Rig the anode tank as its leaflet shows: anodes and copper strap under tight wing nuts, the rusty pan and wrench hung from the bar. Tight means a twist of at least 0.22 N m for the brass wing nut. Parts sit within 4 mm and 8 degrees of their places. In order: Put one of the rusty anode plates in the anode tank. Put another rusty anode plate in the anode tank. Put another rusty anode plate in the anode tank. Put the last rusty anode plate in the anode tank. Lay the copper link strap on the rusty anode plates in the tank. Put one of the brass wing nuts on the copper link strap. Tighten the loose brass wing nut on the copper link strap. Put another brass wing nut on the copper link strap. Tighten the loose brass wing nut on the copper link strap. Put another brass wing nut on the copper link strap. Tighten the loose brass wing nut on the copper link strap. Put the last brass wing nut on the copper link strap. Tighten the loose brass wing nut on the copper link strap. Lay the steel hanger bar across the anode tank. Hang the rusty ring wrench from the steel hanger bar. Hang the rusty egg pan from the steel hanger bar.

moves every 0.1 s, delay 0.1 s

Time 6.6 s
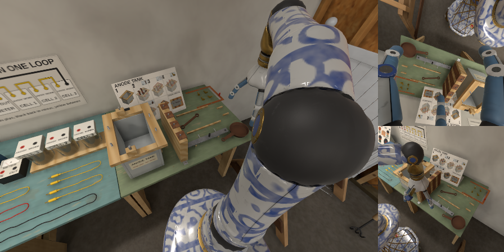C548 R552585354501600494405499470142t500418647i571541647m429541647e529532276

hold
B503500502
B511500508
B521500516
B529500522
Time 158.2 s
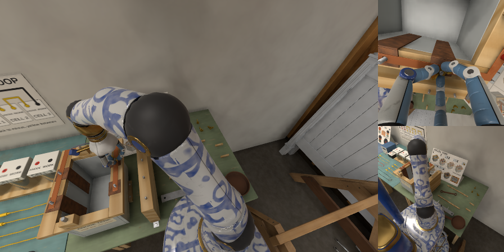C548 R426635330494600502522499598011t500488645i513501645m487506645e487544288

R502499503500559500500
R502499503500559500500t499508496i493503498m510493494
R502500502500559500500
R502500502500559500500
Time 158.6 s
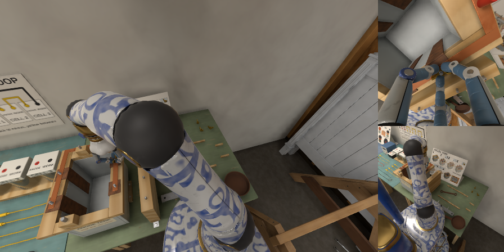C548 R426635329497600505583499556011t500487645i513501645m486506646e486544286

R502500501500559500500t499509496
R502500501500555499500
R502500501500535499500t499508496i494502498
Rt499508495
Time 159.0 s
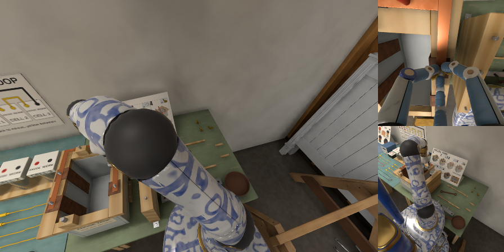C548 R424635328503600505595499468011t500488645i513502645m486506646e483545282

R502500500500502500500t499508496i495501498
Rt499508496
Rt499506497i496501499m508495496
R501500500500498500500t500502499i499500500m503498499
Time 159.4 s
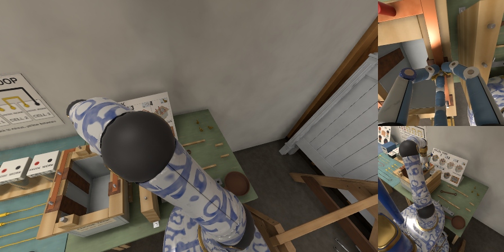C548 R424635328503600505593499463011t500488645i513502645m486506646e483545281

R501500500500496500500t500499500i500501500m499500500
R502500500501490500500t500499500i501501500m499501500
R501500500501482500500t500498500i501502500m498501500
R501500500500465499500t500498499i502502500m498502500
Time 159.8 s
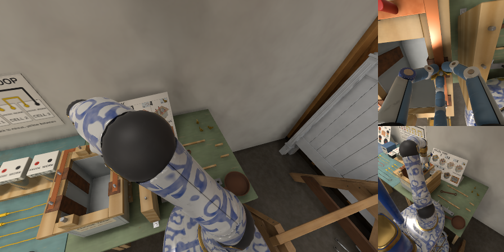C548 R425635328502600506596500473014t500486645i514502645m484506646e483544282

R501500500500449499500t500494499i506504500m495504500
R500500500500442500500t500486501i510509501m489509501
R500500500500441500500t500483501i510509501m487511501
R500499499500441500500t500485501i507508501
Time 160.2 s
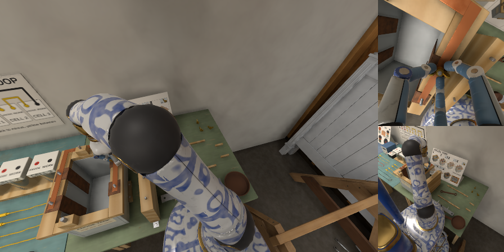C548 R426635329498600506590499544032t500476646i520509646m478512646e486544286

R500499500500441500500t500493500i505505501m498502500
R500500500499441500500t500501501i503503501m502498500
R500500500499441500500t500504500i501501500
R500500500500440500500t500504500i501501500
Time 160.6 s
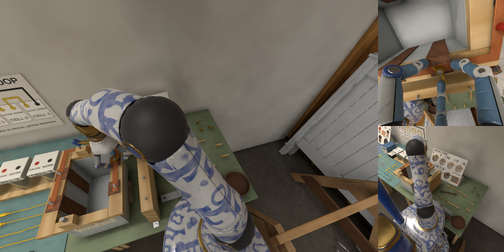C548 R426635330494600503524499597047t500467647i525515646m473516647e488543290

R500500500500440500500t500502500i501500500
R500500501500441500500
R500500501500441500500
R501500500500441500500
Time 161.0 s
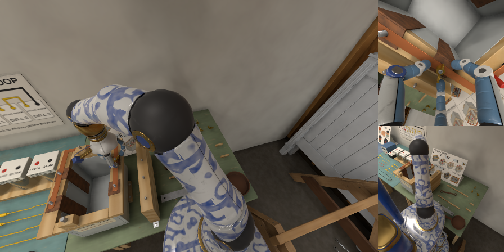C548 R425635332494600497440499580044t500470646i526515646m474515647e490543293

R501500500500441499500
R500500500500441499500e502500505
R499500499500441500500
R498500499500440501500m505508500
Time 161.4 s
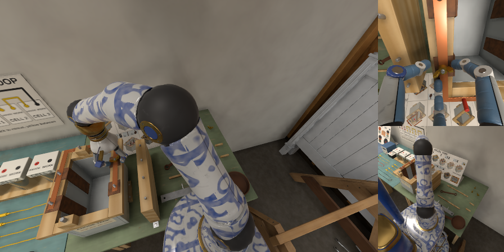C548 R424636332499600494400500506045t500470646i526515646m469505646e492543296

R498500499500440500500m504509501
R500500500500440500500
R501500500500441500500i500497500m500501500
R502500501500441499500m499499500
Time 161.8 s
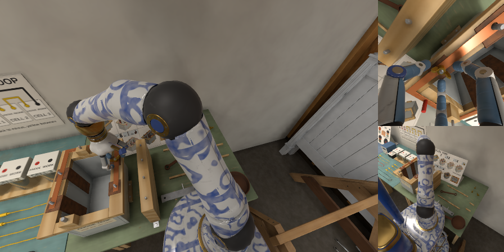C548 R422636331503600495432499427046t500470647i522523646m475517647e494544300

R503500502500440499500i506489501
R502500501500440500500
R500500499500441500500i503496500
R499500499500441500500i501500500
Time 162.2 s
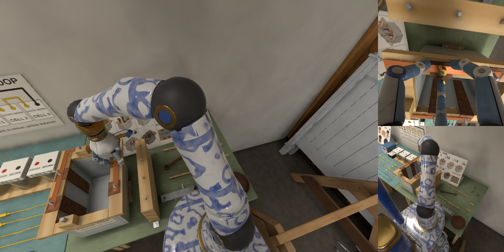C548 R423636329506600499501499400044t500469647i526514647m474515647e495545303

R493500498500443501500i500502500
R489500494500462501500m505499499
R487500490500483501500m513501499
Rm504500499
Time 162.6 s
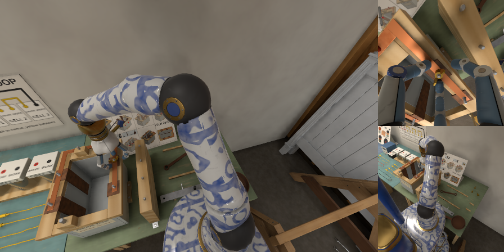C548 R424635328506600504568499427045t500471646i526515647m472515647e498546308

R502500502500499501500m501500500
hold
hold
hold
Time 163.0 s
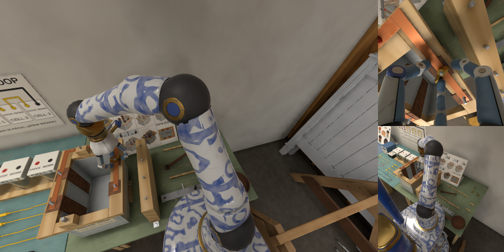C548 R424636328505600504569500428044t500470646i526515647m474515647e498546308

hold
hold
R501499500
hold
hold
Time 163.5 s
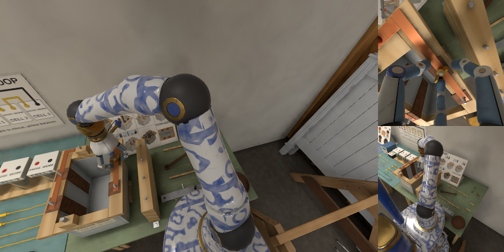C548 R424635328505600504569500428044t500470647i526515647m474515647e498546307

hold
R500500500500501500500t500503500i497499500m502498500
R500500500500504500500t500508500i492496500m507496500
R500500500500512500500t500512500i489494500m511494500
R501500500500523500500t500512500i489494500m511494500
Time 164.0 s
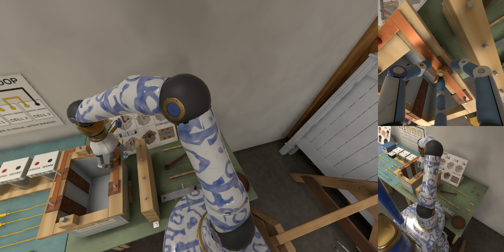C548 R424635328505600504567500426039t500473647i524514647m476514647e497546307

R501500500500537500500t500501500i498498499m503498499
R500500501500549500500t500501498i496498497m505497496
R499500502500555500500t500509496i488493494m514490493
R499499502500557500500t500512496i487492494m515489493
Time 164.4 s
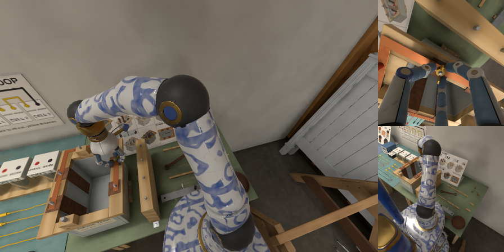C548 R423636329506600500513499401022t500481646i515509645m483512646e496545304

R500499501500557500500
R500500502500557500500m509491495
R500500502500557500500i490495495m508490495
R500500502500557500500
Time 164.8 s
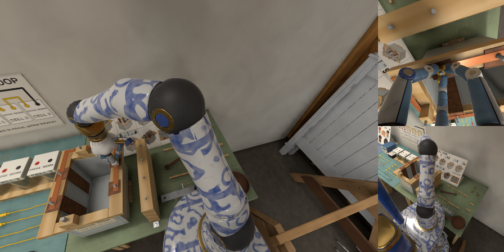C548 R423636330504600495435499424012t500487645i512506645m490511645e494544300

R500500502500557500500i489496495m507490495
R501499502500557500500
R501499502501557500500
R500500502501557500500
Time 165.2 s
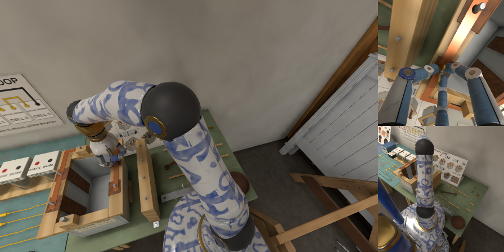C548 R424636331499600494400499497012t500487645i512506645m490511645e492543296

R501500502500557500500
R501500503500557500500
R501500503500557500500
R501500502501557500500i488497495m505491496e494500489
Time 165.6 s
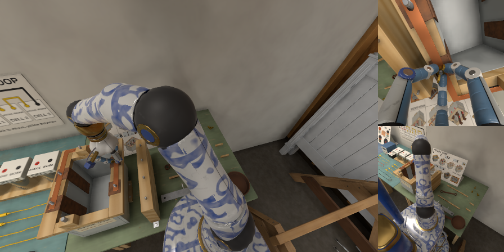C548 R425636332495600496431499572012t500486645i512505645m490510645e490544293

R501500502501557500500
R502500501500553500500
R502500501500534500500
Rt500509496i490498495
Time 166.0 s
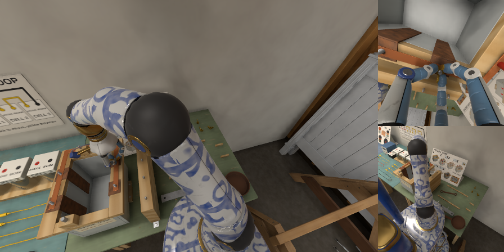C548 R426636331494600501501499600012t500485646i512505645m489509645e488544290

hold
R502500501500500500500
Rt500507497i492498496m505494497
R502500501500499500500t500502499i497499499m502498499
R501500501500497500500t500499500i501500500m499500500
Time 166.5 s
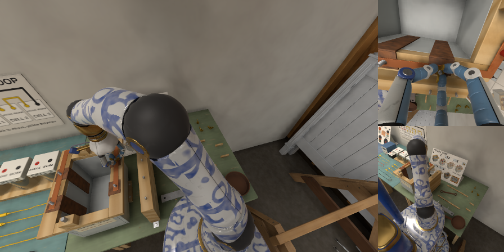C548 R426636331494600501506499600012t500485646i512505645m489509646e488543290

R501500501500491500500t500499500i501501500m499501500
R501500500500482500500t500498500i501501500m498501500
R501499500500471500500t500498500i502502500m498501500
R501499500500462500500t500494500i506504500m494503500
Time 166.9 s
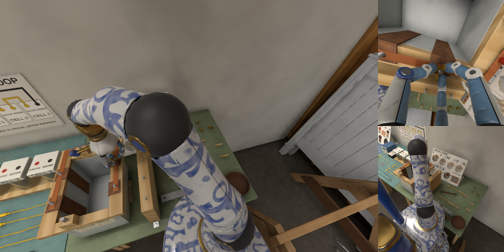C548 R426635331494600500481499598017t500482646i514508646m487510646e489543291

R500498500500457500500t500489500i513507500m489505500
R500498500500456500500i515508500m489505500
R500498500501456500500i515506501m492503501
R500499499500459500500t500497500i510504500m495501501
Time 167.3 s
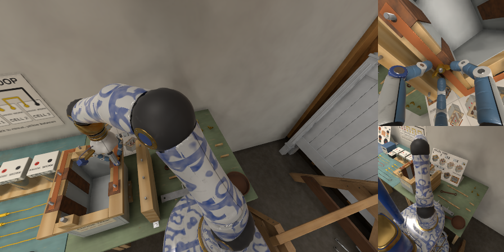C548 R425635332495600496426499567043t500472646i528516646m477515646e491543293

R500499500500474500500i500500501
Ri496498500
hold
Ri497498500
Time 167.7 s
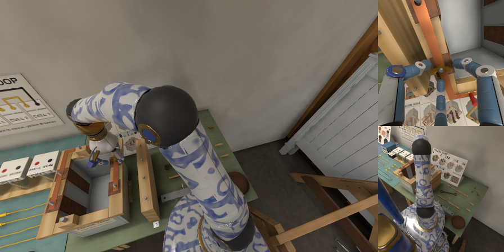C548 R425635332496600495413499548045t500470646i528516646m474514647e491543294

R500500500t500502500m502499500
R496500498t500507500i494497500m507496500
R491501497t500511500i490494500m510494500
R488501497500502500500t500511500i490494500m509495500
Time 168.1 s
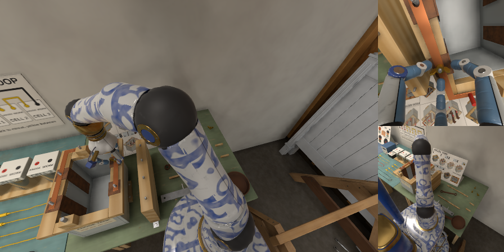C548 R423635331496600495413499549033t500476646i522513647m480511647e490544294

R488500499500508500500t500504500i496498500m505498500
R491499504500525500500t500499500i496498500m503499500
R495500510500542500500t500507497i493496497m507496497
R500500511500550500500t500516493i483490491m517490490
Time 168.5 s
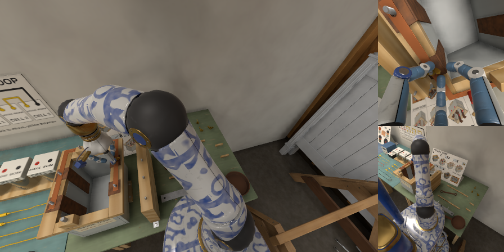C548 R420635332495600497435499576022t500477647i515509646m486508646e486546294

R503500511500552500500t500525488i476486483m525486482
R505500510501552501500m520488485
R507499510501552501500t500514493i488495493m512494492
R509499509501552500500t500508497i498501500m503498499
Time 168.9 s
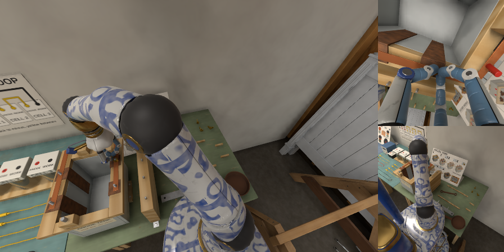C548 R423635335494600501505499600000t500486644i504500639m496501640e485546293

R510499507500552500500t500504499i502503503m499501502
R511499505500552500500t500503499i504504503m498501502e499497489
R513500503500552500500t500502499i506504503m497502502
R512500500500552500500t500498501i509506505m491506504
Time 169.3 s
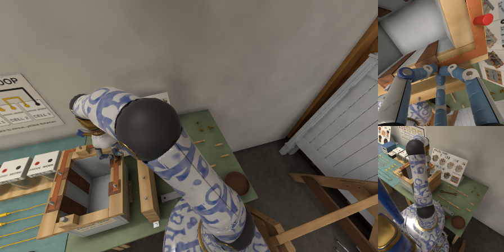C548 R427635335496600505573500568005t500483646i507503642m494503643e485545289

R512500499500552500500
R512500496500552499500
R511501494500552499500t500505499
R510501492500552499500t500507498
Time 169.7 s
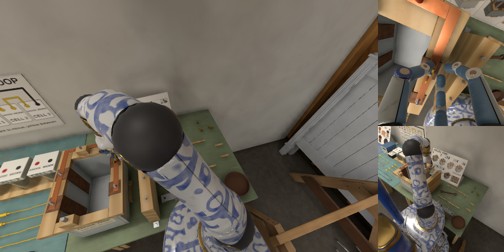C548 R429634332500600506600500499022t500476649i514508646m486508646e486543284

R509501492500548499500t500509497
R507501494500531499500t500511496
Rt500514495
Rt500516495
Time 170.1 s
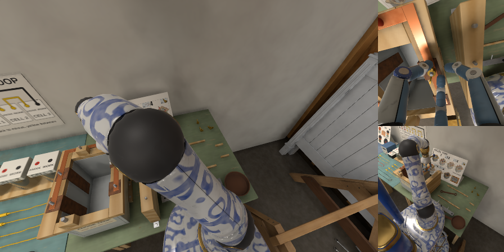C548 R429634330502600506589501454024t500474649i514508646m485508646e487543280

Rt500518494
R505502499499502499500t500519493
R505502497499512499500t500519493
R507502494499522498500t500520492e491504484
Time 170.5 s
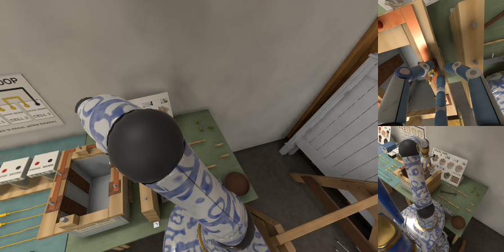C548 R429634329503600505585501448022t500477649i514508646m485508646e486543280

R507503492499527498500t500521492e475513465
R506502492499527499500t500522491e464523453
R503499493500517500500t500522490e474519465
R501498493500506500500t500520490e490509484
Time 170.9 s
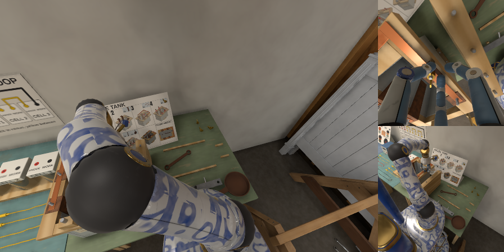C548 R430635328505600503562500422011t500493642i514508646m485508646e475550265

Rt500500499
Rt500488506
Rt500486507
Rt500490505
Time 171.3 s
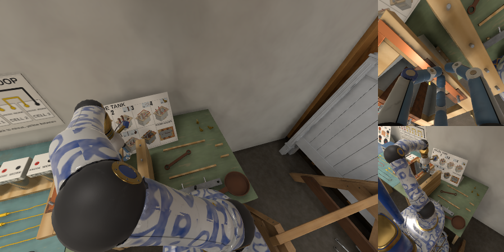C548 R430635327505600503562499421014t500489644i514508646m485508646e474550265

R500501499500505500500t500493502e489510490
R500502498499517499500t500493502e465537469
R498501496500523499500t500493502e452559460
R496499496501515500500t500495502e468544474
